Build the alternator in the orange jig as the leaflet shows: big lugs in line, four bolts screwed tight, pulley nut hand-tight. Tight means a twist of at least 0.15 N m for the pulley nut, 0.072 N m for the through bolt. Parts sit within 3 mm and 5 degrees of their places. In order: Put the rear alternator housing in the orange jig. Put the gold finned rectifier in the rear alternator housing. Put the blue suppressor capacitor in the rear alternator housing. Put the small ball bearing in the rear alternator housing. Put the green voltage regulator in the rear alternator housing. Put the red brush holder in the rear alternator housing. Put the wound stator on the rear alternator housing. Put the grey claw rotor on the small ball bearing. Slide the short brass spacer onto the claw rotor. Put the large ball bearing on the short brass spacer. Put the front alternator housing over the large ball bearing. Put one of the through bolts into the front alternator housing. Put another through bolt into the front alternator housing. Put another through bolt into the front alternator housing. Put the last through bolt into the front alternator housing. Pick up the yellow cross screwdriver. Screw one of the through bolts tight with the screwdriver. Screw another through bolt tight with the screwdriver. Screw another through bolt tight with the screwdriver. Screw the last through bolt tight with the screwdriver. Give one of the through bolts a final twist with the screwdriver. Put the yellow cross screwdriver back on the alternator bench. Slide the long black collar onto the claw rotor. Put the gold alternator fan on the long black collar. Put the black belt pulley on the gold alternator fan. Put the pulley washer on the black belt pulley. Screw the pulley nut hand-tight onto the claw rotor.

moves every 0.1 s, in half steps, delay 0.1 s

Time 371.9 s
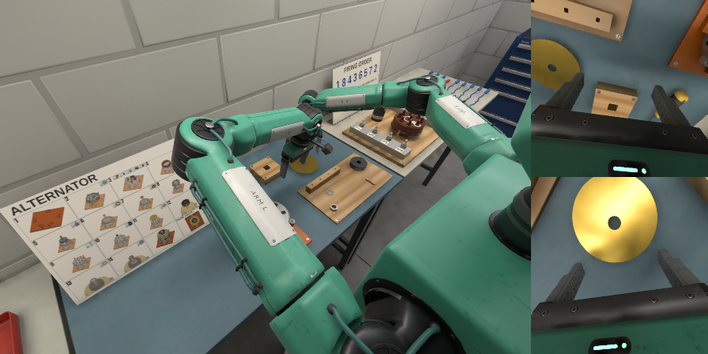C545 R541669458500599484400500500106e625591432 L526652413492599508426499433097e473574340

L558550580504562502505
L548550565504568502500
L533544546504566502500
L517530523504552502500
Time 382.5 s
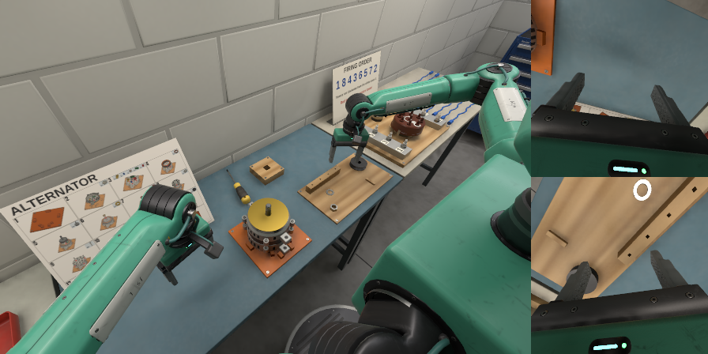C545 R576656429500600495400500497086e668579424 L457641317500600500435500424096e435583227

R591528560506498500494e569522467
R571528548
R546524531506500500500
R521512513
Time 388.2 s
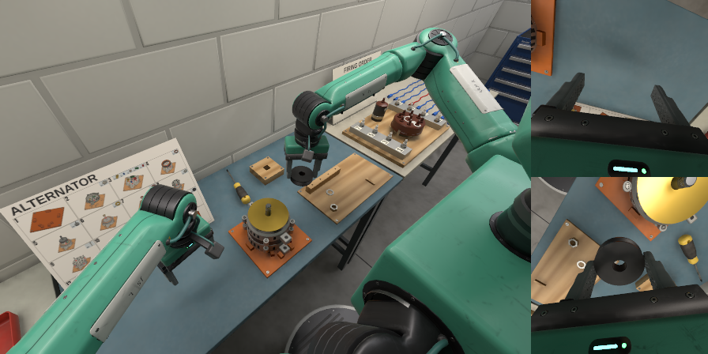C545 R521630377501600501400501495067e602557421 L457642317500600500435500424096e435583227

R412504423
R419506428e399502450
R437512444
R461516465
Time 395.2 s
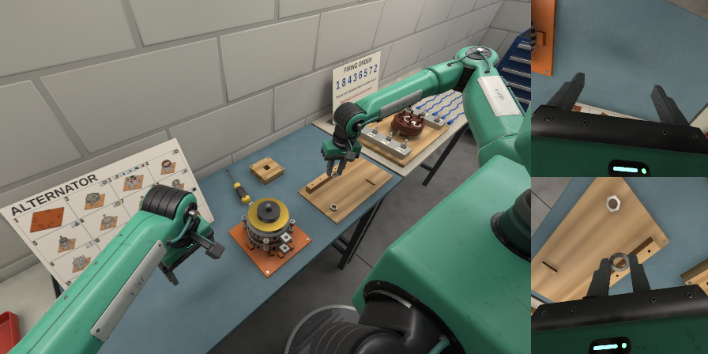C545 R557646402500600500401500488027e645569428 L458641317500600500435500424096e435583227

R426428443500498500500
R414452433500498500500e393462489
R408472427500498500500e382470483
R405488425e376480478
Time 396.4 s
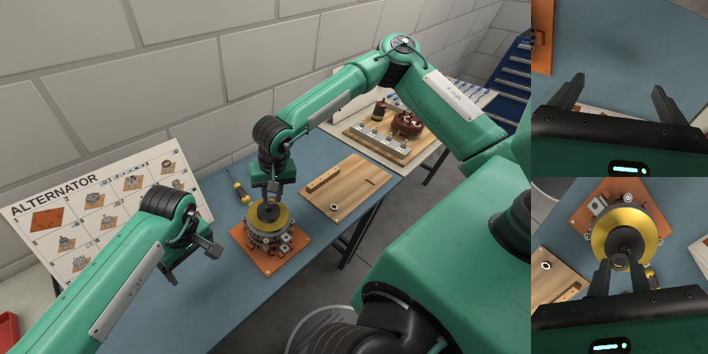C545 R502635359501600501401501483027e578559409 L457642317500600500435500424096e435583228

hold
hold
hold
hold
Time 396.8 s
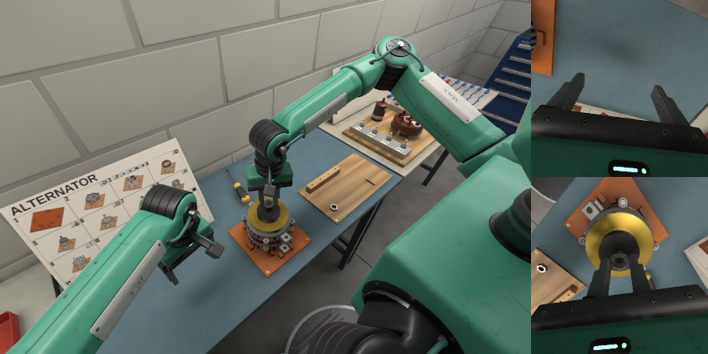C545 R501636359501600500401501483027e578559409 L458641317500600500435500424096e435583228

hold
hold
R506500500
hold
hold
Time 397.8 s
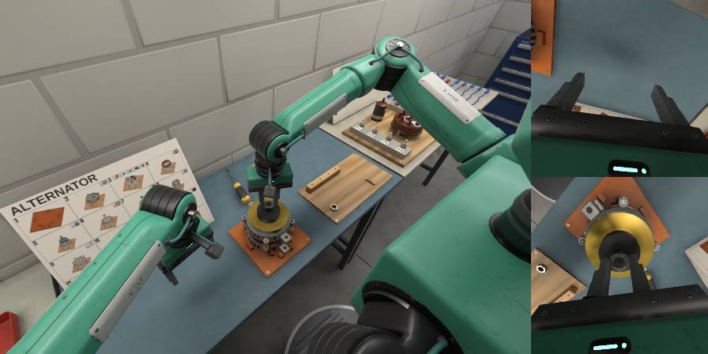C545 R501637360501600501401501483027e577559409 L457642317500600500435500424096e435583228

R503520500
R503524500
R503520500
R503514500
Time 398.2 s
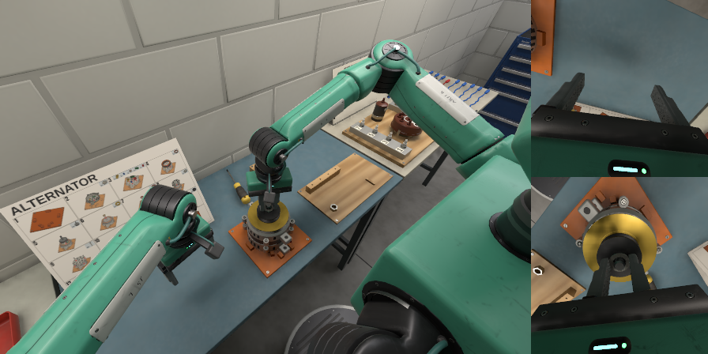C545 R501642360501600502401501483027e576562409 L457642317500600500435500424096e435583228

R504506499
R504502499
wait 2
R503498500
hold
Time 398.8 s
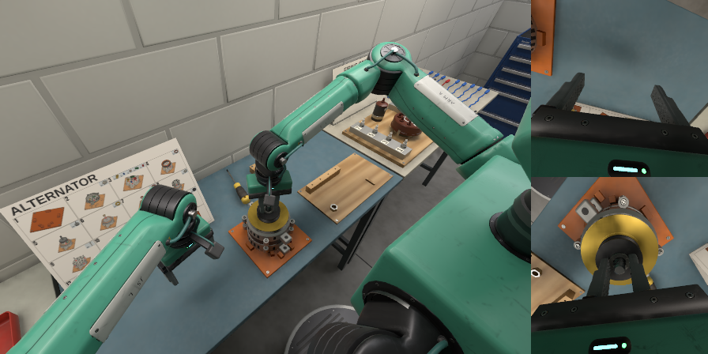C545 R501643360501600502401501483027e576562409 L457642317500600500435500424096e435583228

hold
hold
R503498500500500500510
R503498500500500500509
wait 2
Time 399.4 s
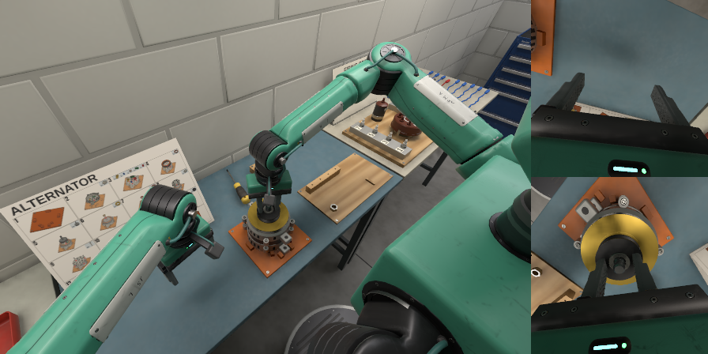C545 R501643360501600502401501483036e576562409 L457642317500600500435500424096e435583228

R503490497
R504466499499498501500
R506450500499484501500
R510460504500454500500
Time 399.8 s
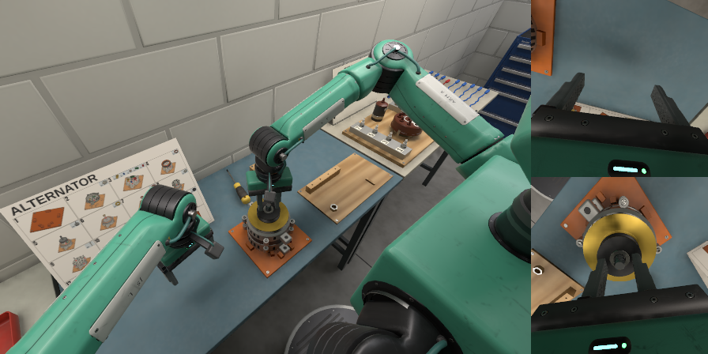C545 R502637360500600501402501479036e578560410 L457642317500600500435500424096e435583228

R520478506500430500500
R529488511500422500500
R539492518501420501500
R552494522500420503500
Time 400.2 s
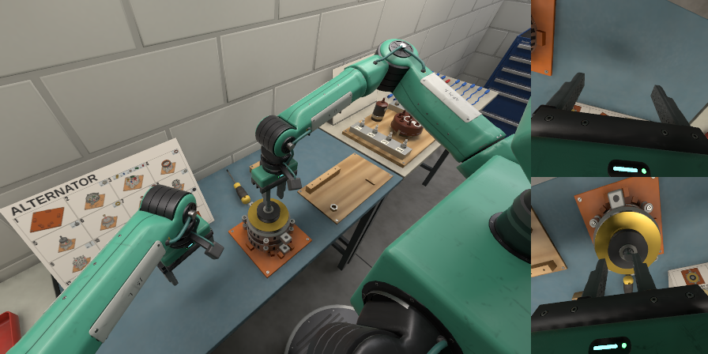C545 R507634362500600501428501431036e583562414 L457642317500600500435500424096e435583228

R566498525500420500500
R579504533500420500500
R584508536500420500500
R586510537500422500500e584520536
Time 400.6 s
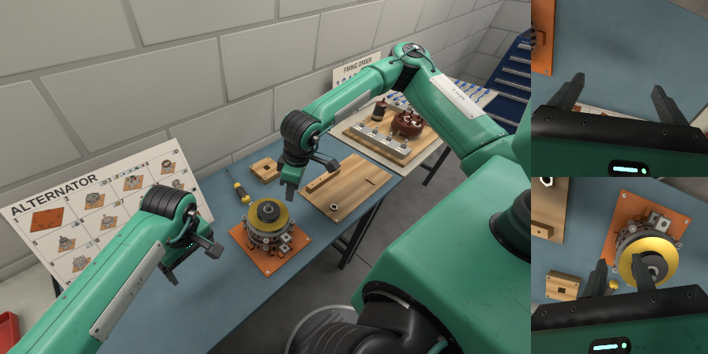C545 R522635369499600501479501402036e599567423 L457642317500600500435500424096e435583228

R583512534500420500500e580522529
R574512531500420500500e576524524
R569512528501420499500e569526520
R565516527501420499500e569524517
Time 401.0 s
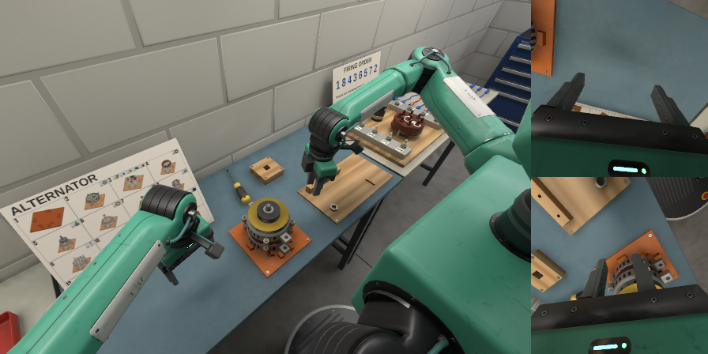C545 R536637375499600500530500405036e612570427 L457642317500600500435500424096e435583227

R560520525500420500500
R556522524500420500500
R550526521501418499500
R546530517501420499500
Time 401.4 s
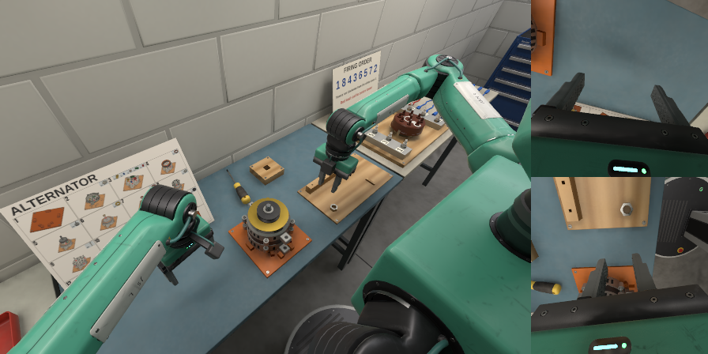C545 R550642381499600500583500444036e629577431 L458641317500600500435500424096e435583227

R539534515500420500500e541522502
R535536513500420500500
R531540512501420501500
R525544509501420501500
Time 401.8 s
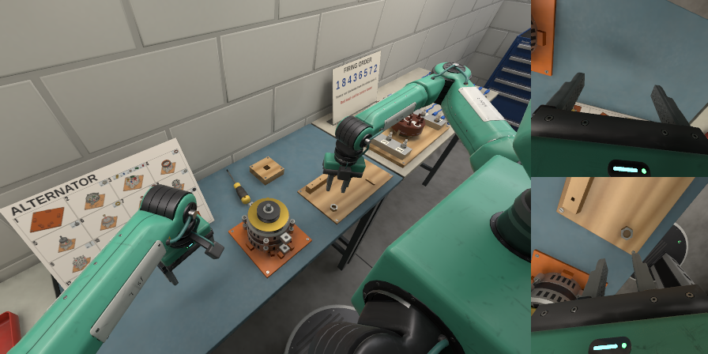C545 R556649384500600499600500493036e636581431 L457642317500600500435500424096e435583227

R520548506501420499500
R515550505501422499500e503524500
R508546503500432500500e501516501
R506536500500448500500
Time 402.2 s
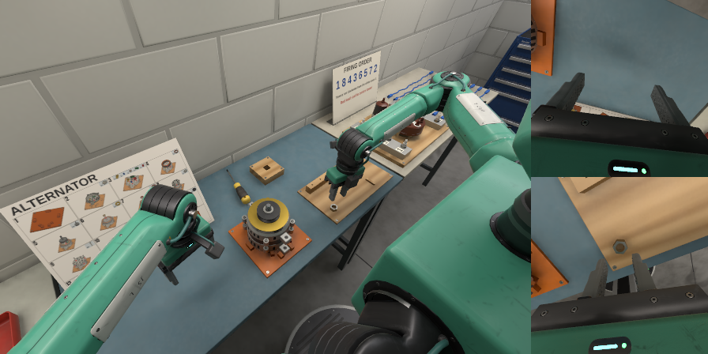C545 R560660386500600500587500549036e640588431 L457642317500600500435500424096e435583227

R504522499501466501500
hold
R501500499
R500498500500500500500
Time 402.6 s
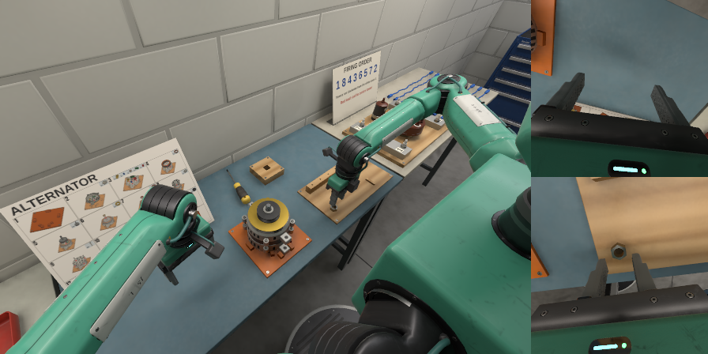C545 R560665386500600500575500566036e640590431 L458642317500600500435500424096e435582227

hold
hold
R503522497
R503544497500502500500
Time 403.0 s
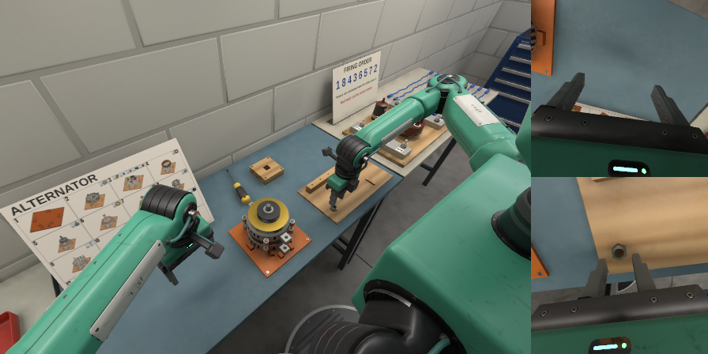C545 R560666386500600500575500566036e639591431 L457642317500600500435500424096e435582227

R503546497
R501532499
R501516499
hold
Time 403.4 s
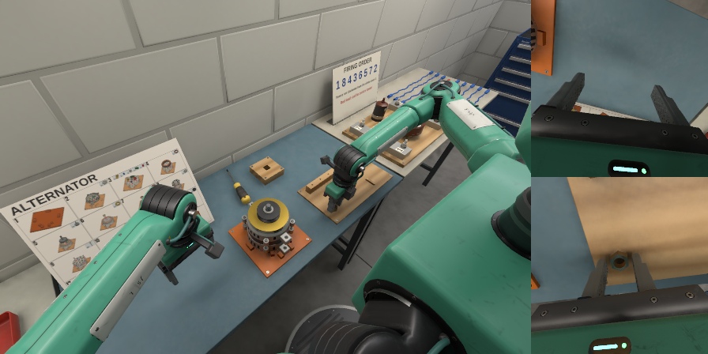C545 R560674386500600500575500566036e638595432 L457642317500600500435500424096e435582227

hold
R504498499500500500464
hold
hold
hold
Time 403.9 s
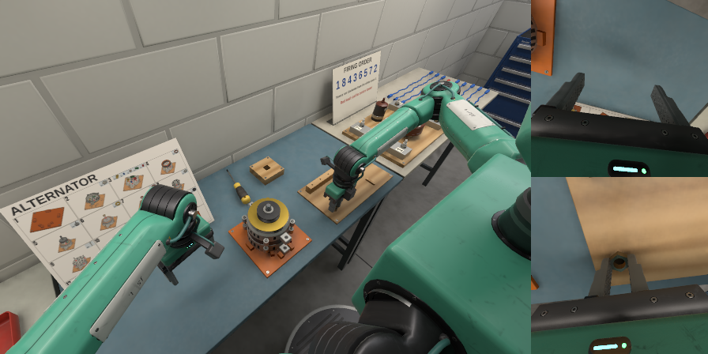C545 R560674386500600500575500566023e638595432 L457642317500600500435500424096e435582227

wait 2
R497470494501488501500
R490438487501476501500
R472424465500468500500
R456426445501462499500e422454500
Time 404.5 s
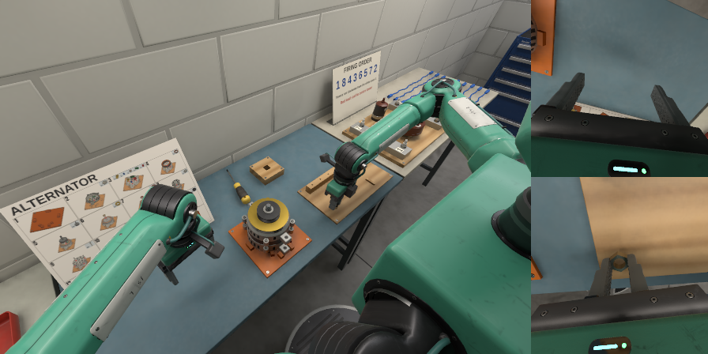C545 R559668385500600500569500572023e637592432 L458641317500600500435500424096e435582227

R441436432501462499500e394458494
R434446428500464500500e391466488
R426450432499464501500
R423454440500462500500
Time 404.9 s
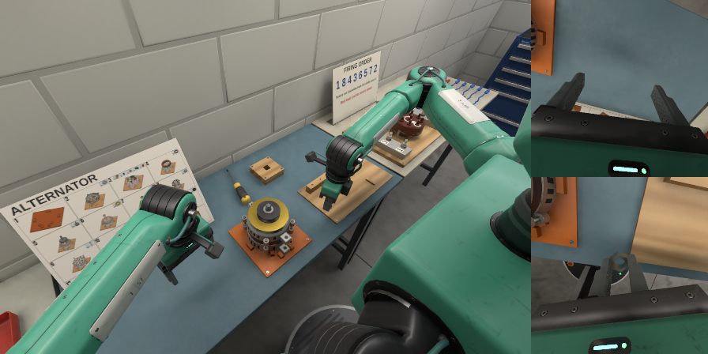C545 R547654371500600501547499588023e617583430 L457641317500600500435500424096e435583228

R415452454500462500500
R407452467500462500500
R401452481500464500500
R400456494501466501500
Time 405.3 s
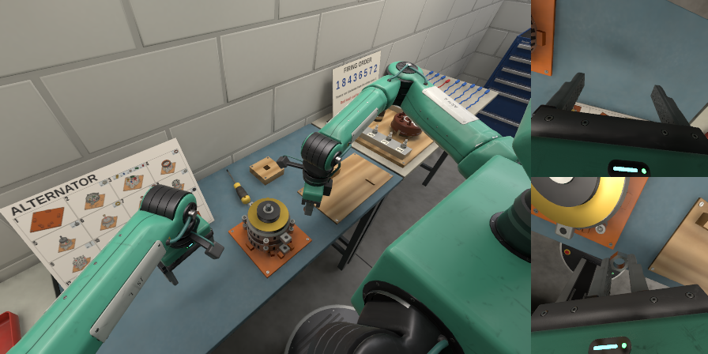C545 R528644361501600501521499598023e595578424 L457642317500600500435500424096e435583228

R401458501500468503500
R408466502500468503500e443488466
R435482502501470501500
R463496502501474501500
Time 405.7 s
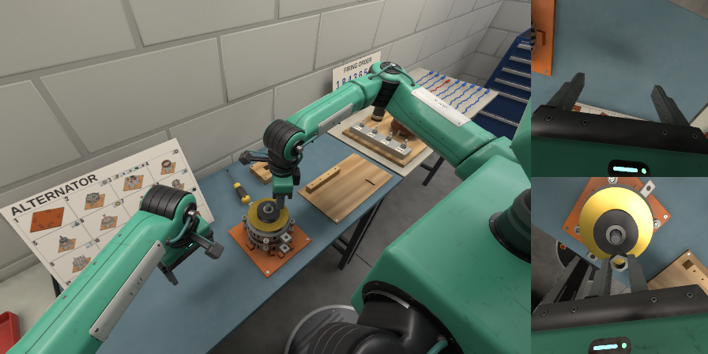C545 R507635360501600500496500600023e581576416 L457642317500600500435500424096e435583228

R486502503501484501500
hold
hold
hold
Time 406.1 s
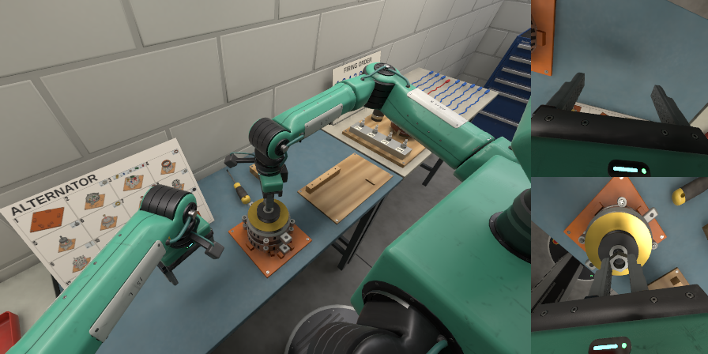C545 R501635360501600501483499599023e577576414 L457642317500600500435500424096e435583228

R506502497497502500500
R506504497
R504506499
R504506499
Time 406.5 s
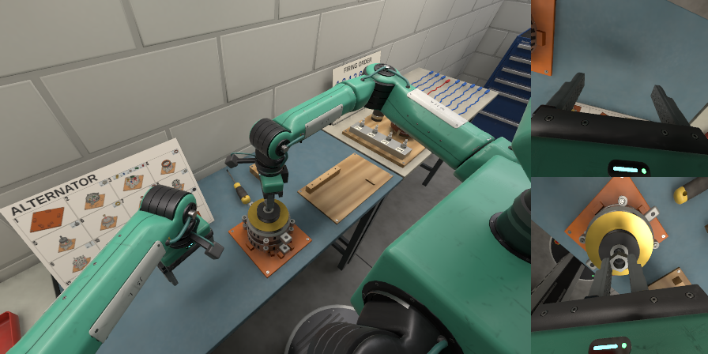C545 R502636360501600500484500599023e578577415 L457642317500600500435500424096e435583228

R504508499
R503510500
R503510500
R503508500
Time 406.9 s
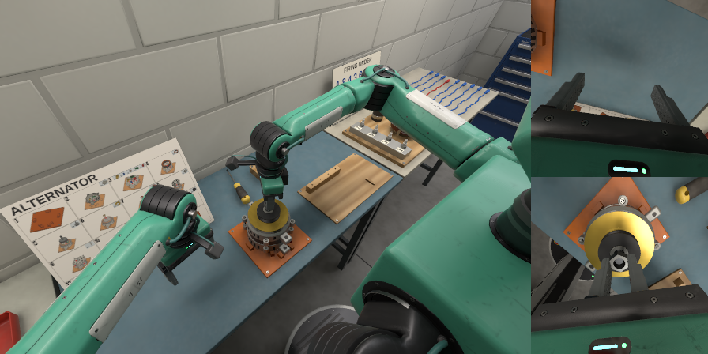C545 R502638360501600500484500599023e578578415 L457642317500600500435500424096e435583228

R504508499
R503510497
hold
R503506500
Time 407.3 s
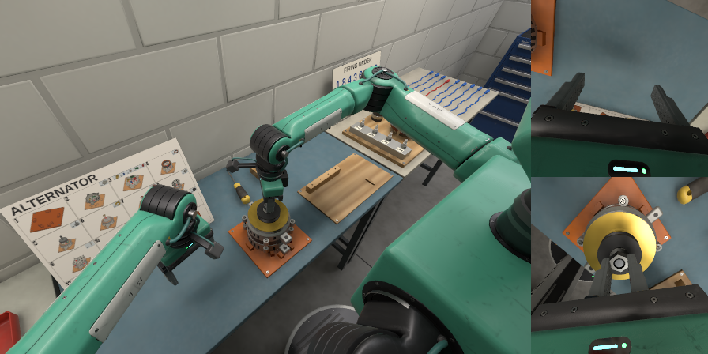C545 R502639360501600500484500599023e577578415 L458641317500600500435500424096e435583228

hold
hold
R503506500500548500500
R503504500500594500500
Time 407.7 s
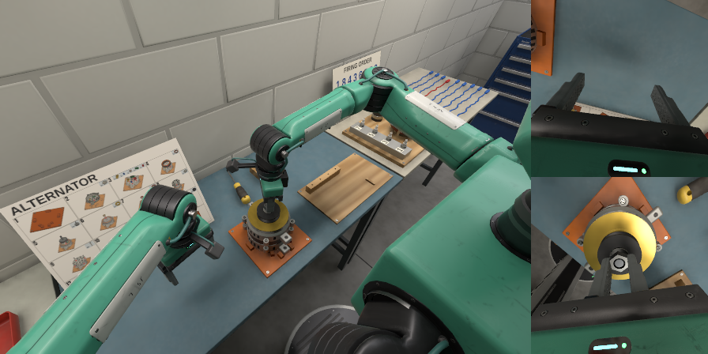C545 R502639360501600500484500599023e577579415 L457642317500600500435500424096e435583228

R503504500500612500500
R503504500500614500500e500486497
R504504502500616500500
R504504502500616500500
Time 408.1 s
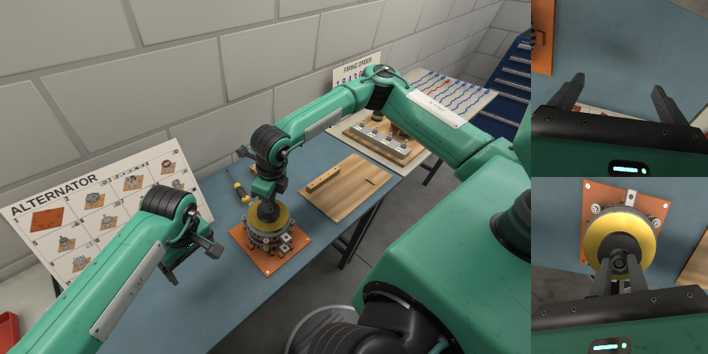C545 R502639360500600500556500583023e578576414 L457642317500600500435500424096e435583228

R504504502500616500500e497484494
R506504500500616500500
R506504500499616499500
R506504500499616499500e499478493
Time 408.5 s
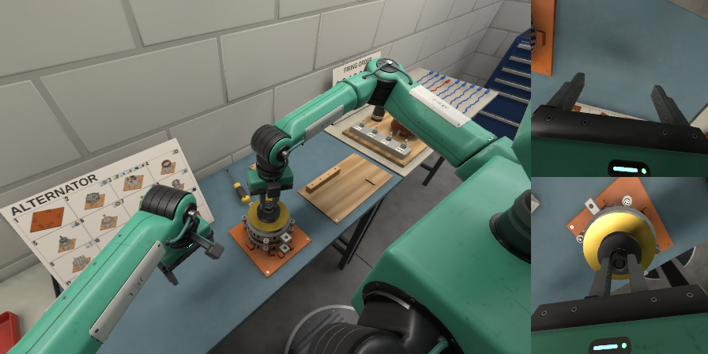C545 R502639360499600500599501514023e578572414 L457642317500600500435500424096e435583228

R506504500500614497500
R506504500500616497500
R507504499499616499500
R507504499499616499500
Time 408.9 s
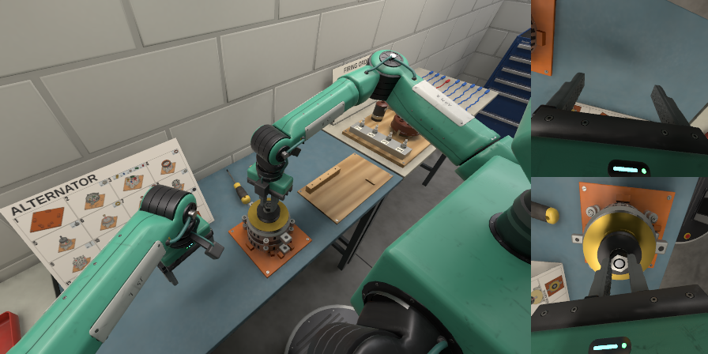C545 R501639360499600500569501427023e578566412 L457642317500600500435500424096e435583228

R507504499500616497500e493476487
R507504499499614496500
R507504499499616499500
R509504497499616499500e495470483
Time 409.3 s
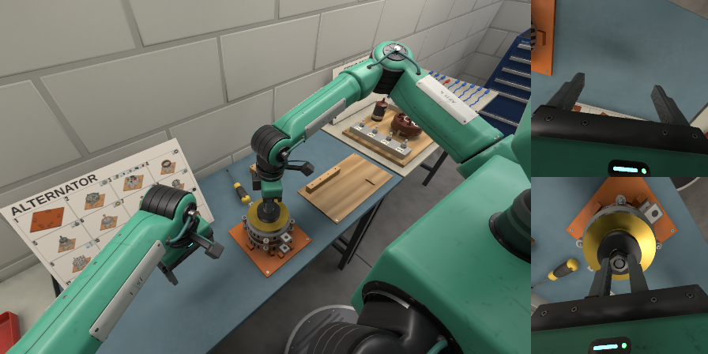C545 R501639360499600500501500400023e578562410 L457642317500600500435500424096e435583228

R507504496499614499500e492468480
R507504496499614496500e492470480
R507504496497616497500
R506504497499616499500
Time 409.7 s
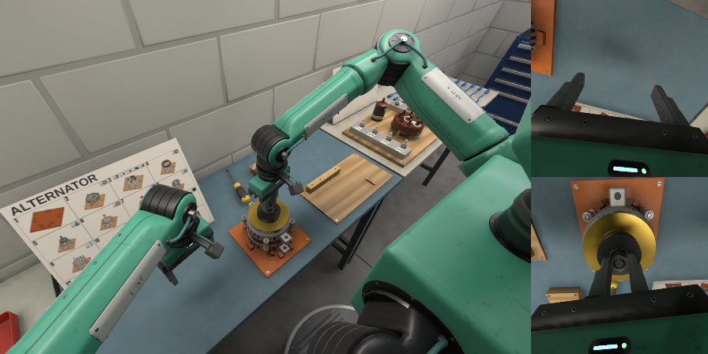C545 R501639360499600501426500433023e577554407 L457642317500600500435500424096e435583228

R506504497500616497500
R506506497499616496500
R507506496499616496500
R506506497500608497500
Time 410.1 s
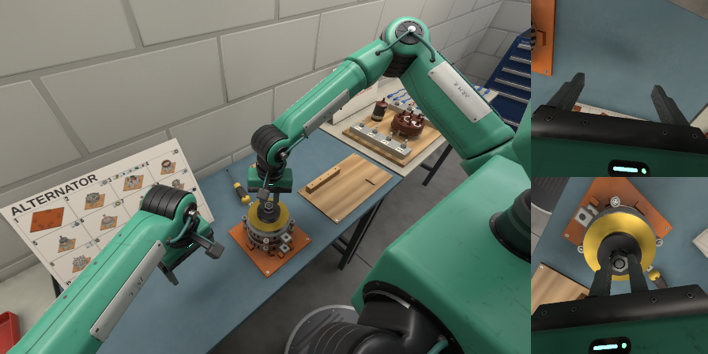C545 R501640360500600500401500511023e577547402 L458642317500600500435500424096e435583228

R504506496499568499500
hold
hold
hold
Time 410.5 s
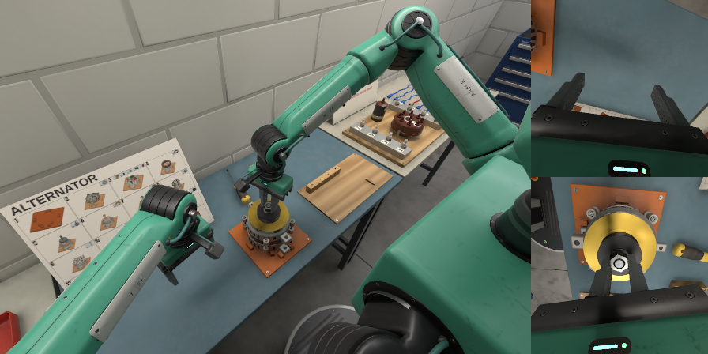C545 R501640360500600500419499558023e576542398 L457642317500600500435500424096e435583228

R503498500500500500500
hold
hold
hold
R503498497500500500513
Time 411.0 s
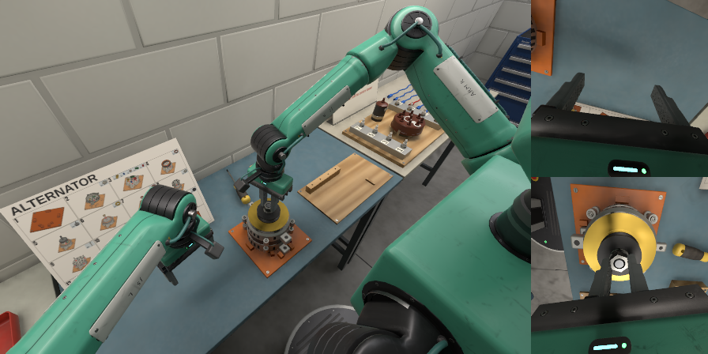C545 R501639360500600500419500558023e577542398 L457642317500600500435500424096e435583228

hold
hold
hold
R503498500500498500500
R503500500500462500500
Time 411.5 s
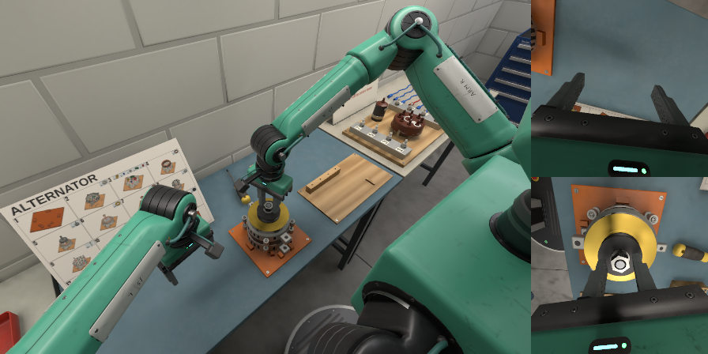C545 R501639360500600500419500558036e576542398 L457642317500600500435500424096e435583228

R504500499500416500500
R504500499500390500500
R504500499499382501500
R504498499500382503500
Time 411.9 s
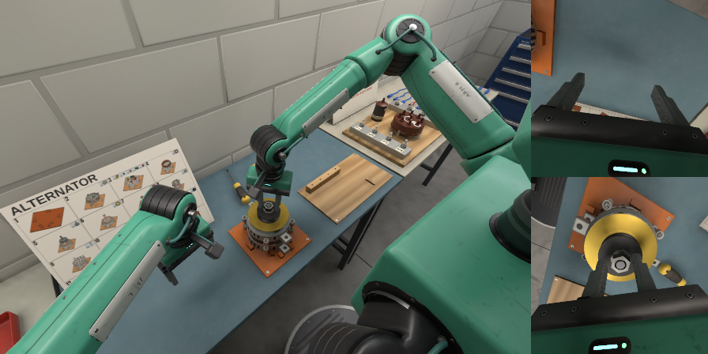C545 R502640360501600500401501511036e577548402 L457642317500600500435500424096e435583228

R504498499501382501500
R503498500501382501500
R503500500500382500500
R503500500499382501500e501532516
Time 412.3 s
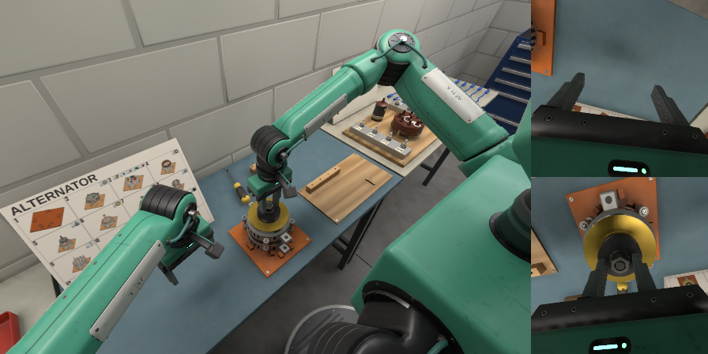C545 R502640359500600500428501431036e577556407 L457642317500600500435500424096e435583228

R503498500499382501500
R503498500501382501500
R503500500501382501500
R503498500500384500500
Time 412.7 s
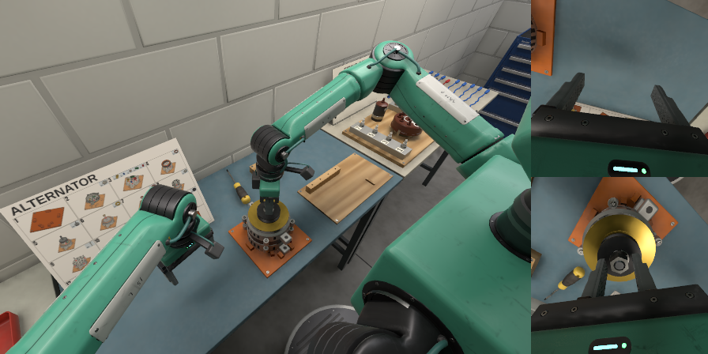C545 R502640360500600500507500400036e578563411 L457642317500600500435500424096e435583228

R503498500499382501500
R503498500499382501500e498526507
R503498500501382501500
R503498500501384501500
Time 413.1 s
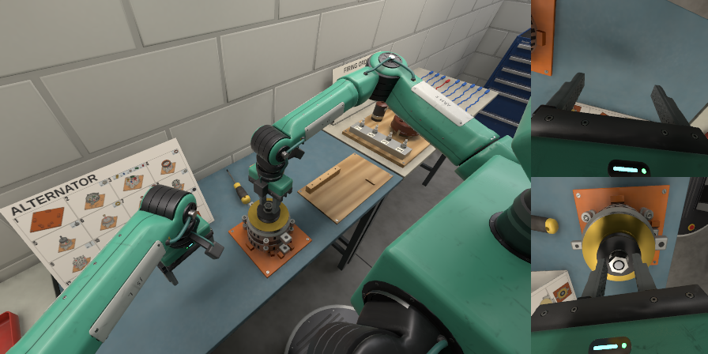C545 R502640360500600500581500441036e578569413 L457642317500600500435500424096e435583228

R503500500500384500500
R503500500500382500500
R501498499499382501500e496520501
R503498500500382503500
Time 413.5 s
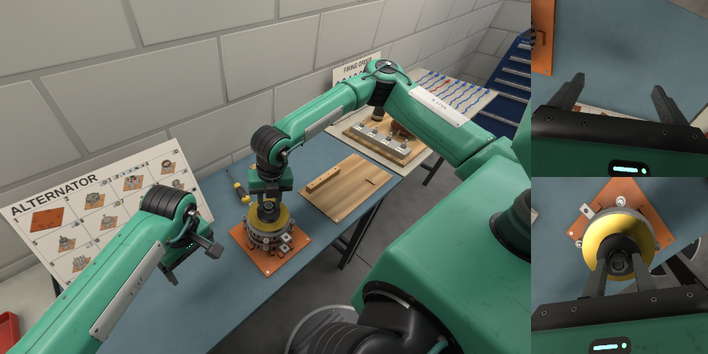C545 R502640360500600500594500534036e578575414 L457642317500600500435500424096e435583228

R503498500501382501500
R501498499501384501500
R501498499500386500464
R503500500500422500500
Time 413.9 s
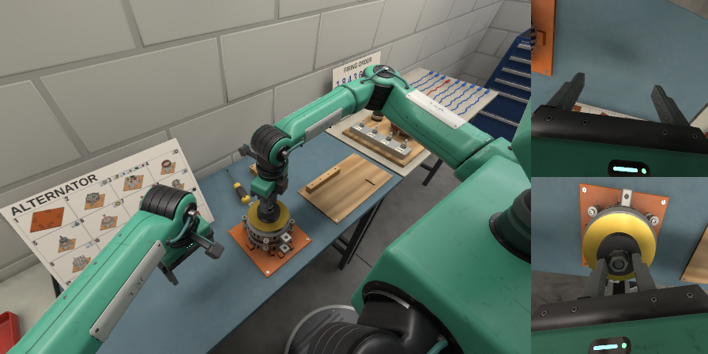C545 R502640360500600500544500590036e578578415 L457642317500600500435500424096e435583228

R503498500501466501500
hold
R504498499500504500500e497494497
R504500499500540500500e496490496
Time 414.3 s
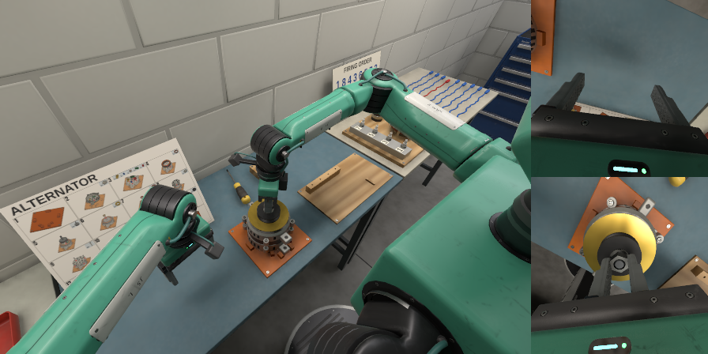C545 R502640360500600500510500600023e578580415 L457642317500600500435500424096e435583228

R504502499500586500500
R504502499499612499500
R506502500499616499500
R506502500499618499500e497484494
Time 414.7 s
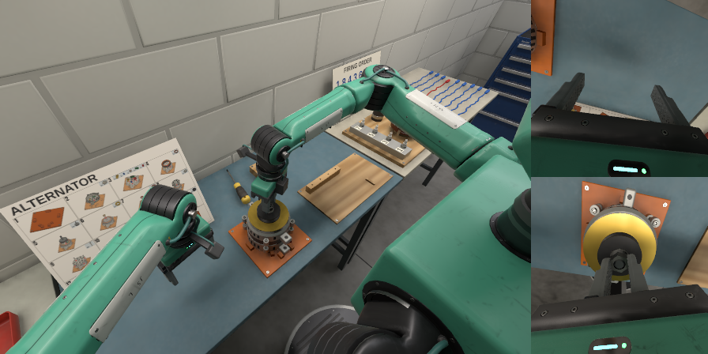C545 R502640360500600500558500582023e578577415 L457642317500600500435500424096e435583228

R504502499499618499500
R504504499499618499500
R504504499499618499500
R504504499499618499500e499476493
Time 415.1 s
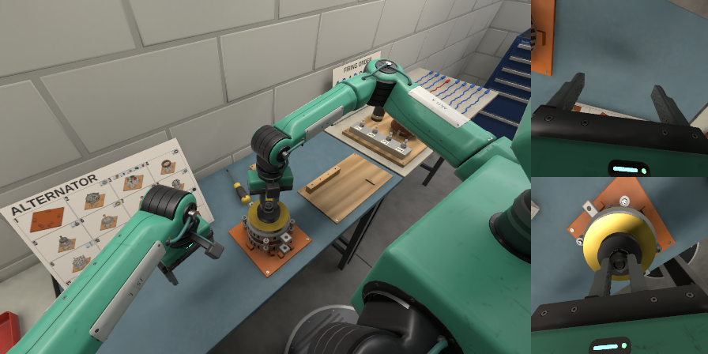C545 R502640360499600500600501496023e578572414 L457642317500600500435500424096e435583228

R504504499499616499500
R506504497499618499500
R506504497499620499500
R506504497499618499500
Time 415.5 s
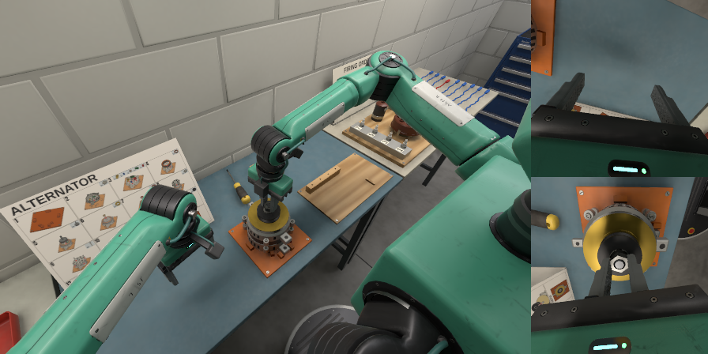C545 R502640360499600501570501429023e578568412 L457642317500600500435500424096e435583228

R506504497499616499500
R506504497499618499500e497474489
R506504497499618499500
R506504497497618497500
